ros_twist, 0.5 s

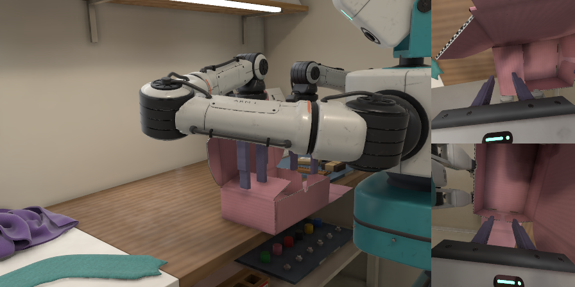R 371 -129 89, 1 0 -100, 100 -2 1, 53. L 367 107 112, 0 -1 -100, -2 -100 1, 50. Base. Camera -168 806 380, 67 -72 -20, -74 -67 -4

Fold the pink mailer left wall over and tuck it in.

right_twist: {linear: {x: 0.000, y: 0.000, z: 0.000}, angular: {x: 0.00, y: 0.00, z: 0.00}}
right_gripper: {position: 0.053}
left_twist: {linear: {x: 0.002, y: 0.006, z: -0.011}, angular: {x: 0.00, y: 0.00, z: 0.00}}
left_gripper: {position: 0.058}
cmd_vel: {linear: {x: 0.000, y: 0.000}, angular: {z: 0.000}}
